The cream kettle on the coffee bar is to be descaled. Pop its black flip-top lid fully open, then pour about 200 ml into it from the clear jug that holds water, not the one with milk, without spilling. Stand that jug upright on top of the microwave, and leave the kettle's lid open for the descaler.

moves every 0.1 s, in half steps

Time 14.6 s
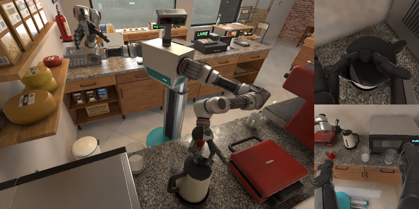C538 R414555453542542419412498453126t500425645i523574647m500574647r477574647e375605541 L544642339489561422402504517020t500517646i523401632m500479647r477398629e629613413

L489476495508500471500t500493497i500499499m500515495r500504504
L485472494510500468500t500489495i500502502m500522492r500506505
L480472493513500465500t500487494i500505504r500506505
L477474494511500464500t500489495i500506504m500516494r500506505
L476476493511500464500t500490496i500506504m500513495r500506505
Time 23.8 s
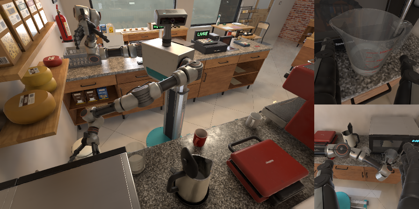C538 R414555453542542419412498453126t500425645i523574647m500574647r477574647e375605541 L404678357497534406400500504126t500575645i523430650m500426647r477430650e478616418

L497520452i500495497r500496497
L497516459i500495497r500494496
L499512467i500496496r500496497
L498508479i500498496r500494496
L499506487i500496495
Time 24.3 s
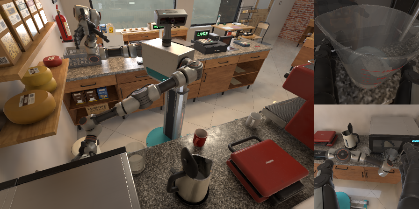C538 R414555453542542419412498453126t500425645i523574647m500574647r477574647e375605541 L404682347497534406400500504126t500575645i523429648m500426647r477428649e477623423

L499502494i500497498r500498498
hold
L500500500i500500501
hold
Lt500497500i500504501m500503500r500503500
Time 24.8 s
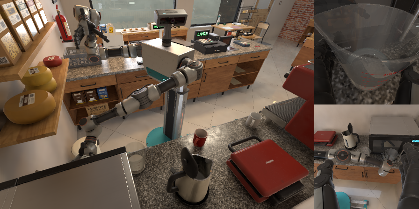C538 R414555453542542419412498453126t500425645i523574647m500574647r477574647e375605541 L404682346496534406400500504126t500575645i523425646m500426647r477426647e477624424

L499500494t500495500i500506500m500505500r500505500
L497500490t500495500
L497500493t500496499i500504499m500503499r500504499
L499500494t500497500i500504500m500503500r500504500
Lt500497500i500505500m500504500r500504500
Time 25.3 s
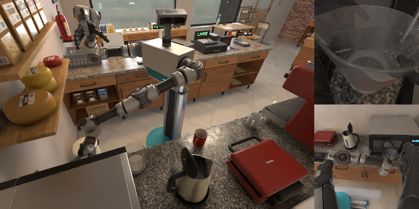C538 R414555453542542419412498453126t500425645i523574647m500574647r477574647e375605541 L403682344496534406400500504119t500569645i523433646m500432647r477433647e475625427

Lt500499500i500502500m500504500r500505500
Lt500501500i500499500m500504500
Li500499500m500504499r500504499
Lm500504499r500504499
Lm500504500r500505500
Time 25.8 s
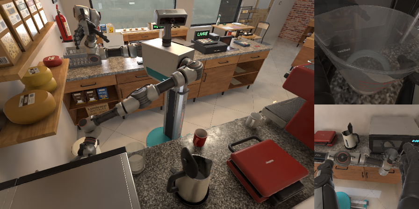C538 R414555453542542419412498453126t500425645i523574647m500574647r477574647e375605541 L403682344496534406400500504114t500570645i523433646m500438646r477440646e475625427

Lm500500501r500506500
Lt500494502i500503501m500503501r500503501
Lt500484503i500508502m500508501r500507501
Lt500474503i500513502m500513501r500512501
Lt500472503i500514502m500515501r500515501
hold
Li500511502r500515501
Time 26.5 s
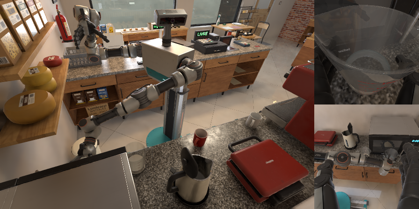C538 R414555453542542419412498453126t500425645i523574647m500574647r477574647e375605541 L403682344496534406400500504109t500567645i523437646m500440647r477442646e475625427

hold
hold
L500494500
L500488500
L500476500
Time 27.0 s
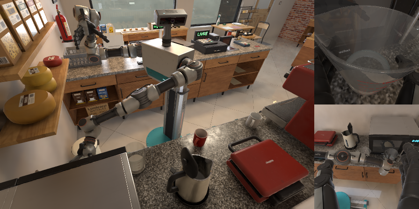C538 R413555453542542419412498453126t500425645i523574647m500574647r477574647e375605541 L403681344496534406400500504109t500566645i523437646m500439647r477442646e476624426

L502464501
L502448501
L502438504
L501428506
L501422506
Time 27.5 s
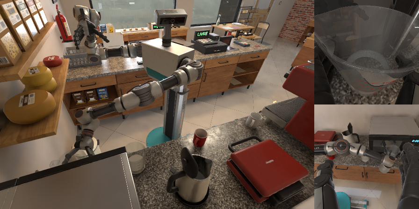C538 R414555453542542419412498453126t500425645i523574647m500574647r477574647e375605541 L404665345496534406400500504109t500566645i523437646m500439647r477442646e480611415

L500418507
L501414508
L501414508500498500500
L501416508
L499418509
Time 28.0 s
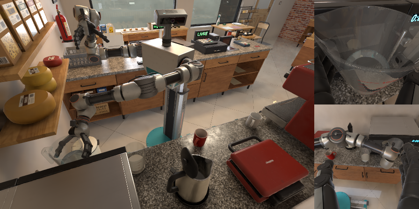C538 R414555453542542419412498453126t500425645i523574647m500574647r477574647e375605541 L404643347497534406400500504109t500566645i523437646m500439647r477442646e484595410

L500422507
L501434506
L501446506t500475503i500511503m500516502
L501462506
L500476503
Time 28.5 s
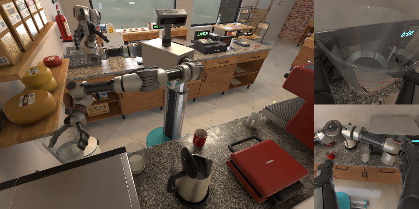C538 R414555453542542419412498453126t500425645i523574647m500574647r477574647e375605541 L404628348497535406400500504109t500566645i523437647m500439647r477442646e486586409

L500486500
hold
hold
L500498503
hold
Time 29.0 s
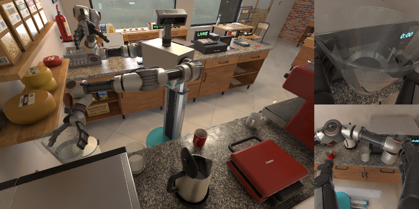C538 R414555453542542419412498453126t500425645i523574647m500574647r477574647e375605541 L404627348497534406400500503109t500566645i523437647m500439647r477442646e486585409

hold
hold
L502496504
hold
hold
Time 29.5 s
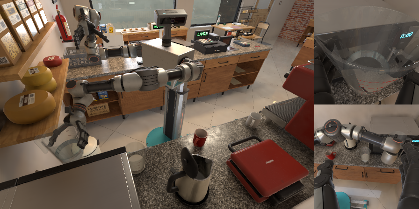C538 R414555453542542419412498453126t500425645i523574647m500574647r477574647e375605541 L404627349497534406400500503109t500566645i523437647m500439647r477442646e486585409

hold
L503492500499502502500
L507482500499504502500
L513470499500508500500
L518460498500510500500
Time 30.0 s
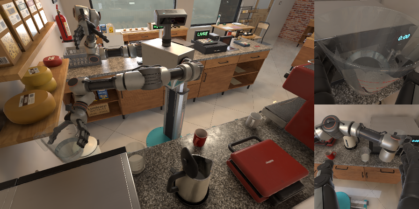C538 R413555453542542419412498453126t500425645i523574647m500574647r477574647e375605541 L406623348492534406400500508109t500566645i523437647m500439647r477442646e490581406

L526446499500514500500
L533438499500518500500
L540428499502522501500
L547420499502526501500
L557420499500528503500
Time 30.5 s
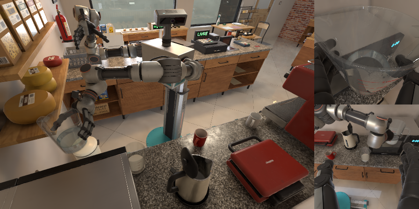C538 R413555453542541419412498453126t500425645i523574647m500574647r477574647e375605541 L416604348473534410404499529109t500566645i523437647m500439647r477442646e510567396

L563422501500530503500
L568428501500532503500
L574436503500532503500
L579448507502532504500
L585456509504534505500
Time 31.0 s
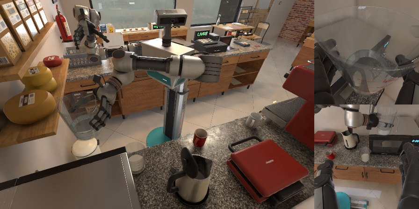C538 R413555453542541419412498453126t500425645i523574647m500574647r477574647e375605541 L435588350446533423418496556109t500566645i523437647m500439647r477442646e546560387

L589468509504534505500
L592478512504534505500
L593490514505534506500e638552502
L594500515505532506500
L594510515505532506500
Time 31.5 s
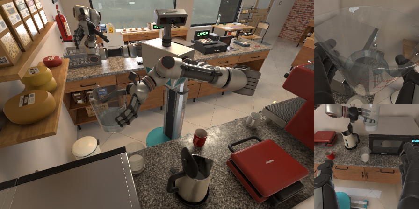C538 R414555453542541419412498453126t500425645i523574647m500574647r477574647e375605541 L461585354423532445439490579109t500566645i523437647m500439647r477442646e585573386

L593518517507530507500
L593526517508528506500
L591532518508528506500
L588536518509528509500
L587540520510526507500
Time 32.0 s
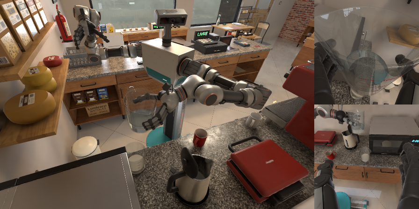C538 R414555453542542419412498453126t500425645i523574647m500574647r477574647e375605541 L486594360410531469463481591109t500566645i523437647m500439647r477442646e613598396

L585544519510524507500
L583548517510522507500e555580561
L582552519509522504500
L579554519509522504500
L579558519511520505500
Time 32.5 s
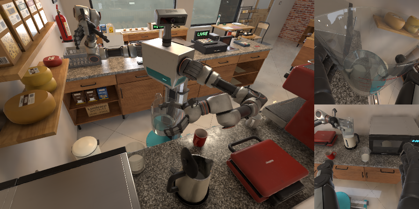C538 R414555453542542419412498453126t500425645i523574647m500574647r477574647e375605541 L508608366404528491483472594109t500566645i523437647m500439647r477442646e628619413

L578558518512520504500
L577560520512520504500e516558553
L575562519510518503500t500476503i500511502m500517502r500516502e513554551
L572560519510518503500e511540547
L568560519512516501500e510528541
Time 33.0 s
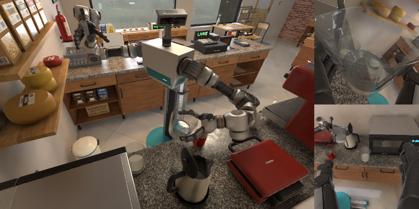C538 R414555453542542419412498453126t500425645i523574647m500574647r477574647e375605541 L529625372404525510500463593109t500566645i523437647m500439647r477442647e633635429

L560554516510514500500e507520532
L554546514510512500500e506514526
L544538511507510500500e504508518
L533530509506508499500e504506512
L524520505506506499500
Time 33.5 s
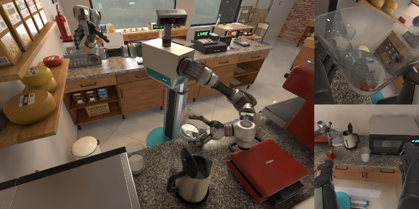C538 R414555453542542419412498453126t500425645i523574647m500574647r477574647e375605541 L541636376405523521509457590109t500566645i523437647m500439647r477442647e634640436

L515512503503504500500
L508506503
hold
hold
hold
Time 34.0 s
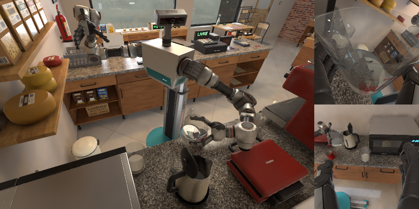C538 R414555453542542419412498453126t500425645i523574647m500574647r477574647e375605541 L542637376405523522510456589109t500566645i523437647m500439647r477442647e634640437

L501496498506496502500
L503494495512492504500
L503490492515494503500
L502488487518498503500
L502484480523500502500
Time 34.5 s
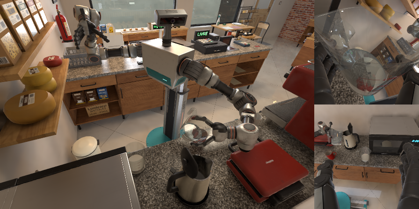C538 R414555453542542419412498453126t500425645i523574647m500574647r477574647e375605541 L543635374404518521508445583109t500566645i523437647m500439647r477442647e635639437

L502482477526500501500
L502482477526500501500
L503482475526500501500
L503482478523498502500
L501484481520498502500
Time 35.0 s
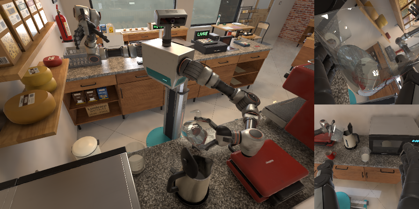C538 R414555453542542419412498453126t500425645i523574647m500574647r477574647e375605541 L544631367404511524509426567109t500566645i523437647m500439647r477442647e634634430

L501488488519500501500
L500492497516500502500
L500496500514500500500
L500494500512500501500
L500494500510500503500
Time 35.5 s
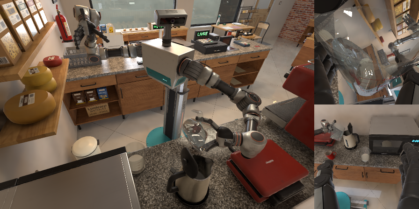C538 R414555453542542419412498453126t500425645i523574647m500574647r477574647e375605541 L544629366404506526510418556109t500566645i523437647m500439647r477442647e633632428

L500496500509500501500
L500496500507500500500
L500496500507500500500
L500496500509500501500m500518502r500516501
L501494498509500501500
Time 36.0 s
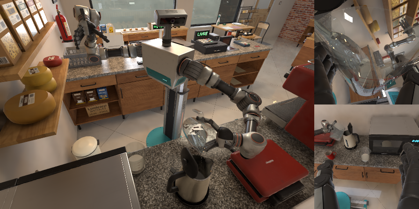C538 R414555453542542419412498453126t500425645i523574647m500574647r477574647e375605541 L544628366404503526511414549109t500566645i523437647m500439647r477442647e633632427

L500494497507500500500
L498496499507500500500
L500496500507500500500
L500496500507500500500
L500496500509500501500
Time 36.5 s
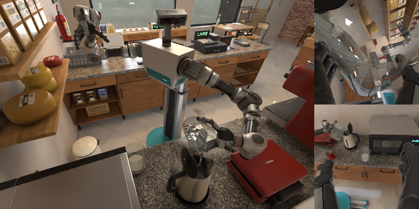C538 R414555453542542419412498453126t500425645i523574647m500574647r477574647e375605541 L544627365404501526511411543109t500566645i523437647m500439647r477442647e633631427

L501496498509500501500
L500496497507500500500
L498496499507500500500
L500496500507500500500
L501496498507500500500e497506500
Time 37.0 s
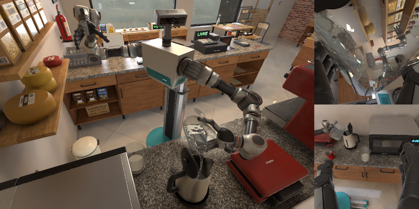C538 R414555453542542419412498453126t500425645i523574647m500574647r477574647e375605541 L544627364404499527511408537109t500566645i523437647m500439647r477442647e633630426

L501496498509500501500
L500496497509500501500
L500498497507500500500
L501498498507500500500
L501496498507500500500
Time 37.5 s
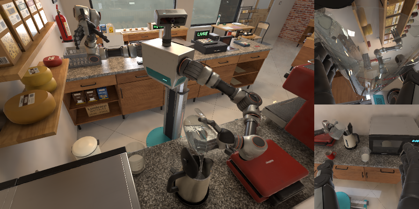C538 R414555453542542419412498453126t500425645i523574647m500574647r477574647e375605541 L544626363404496526512405530109t500566645i523437647m500439647r477442647e633631426

L500496497507500500500
L498496499507500500500
L498498499507500500500
L500498497507500500500
hold
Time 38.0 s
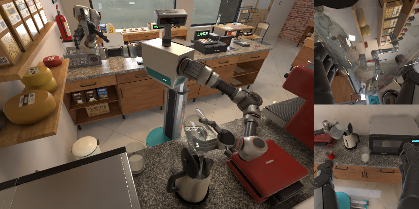C538 R414555453542542419412498453126t500425645i523574647m500574647r477574647e375605541 L544626363404494526512403523109t500566645i523437647m500439647r477442647e633630425

hold
L500498500502498501500
hold
L500498503500500500500
hold
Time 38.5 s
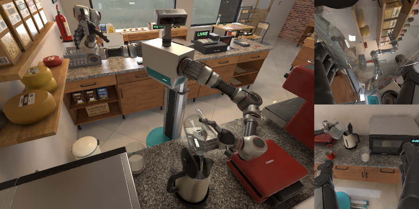C538 R414555453542542419412498453126t500425645i523574647m500574647r477574647e375605541 L544626363404494526512403523109t500566645i523437647m500439647r477442647e633630426

hold
hold
L500500500497500500500
L500500503491500499500
L498502506484500498500
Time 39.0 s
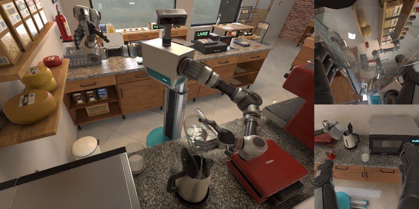C538 R414555453542542419412498453126t500425645i523574647m500574647r477574647e375605541 L544626363403496526512405528109t500566645i523437647m500439647r477442647e633630426

L499504509478500499500
L500506510474500499500
L500506510472500498500
L499506509472500498500
L500508507471500496500
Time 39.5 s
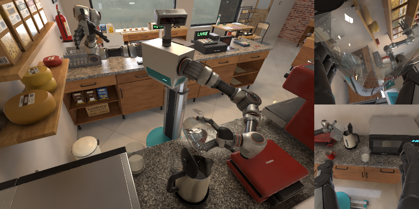C538 R414555453542542419412498453126t500425645i523574647m500574647r477574647e375605541 L544628366403504526510415552109t500566645i523437647m500439647r477442647e633632428

L501510506470500498500
L500510510470502498500
L498512516471502496500
L498516523472500498500
L498516528471500499500e504526530
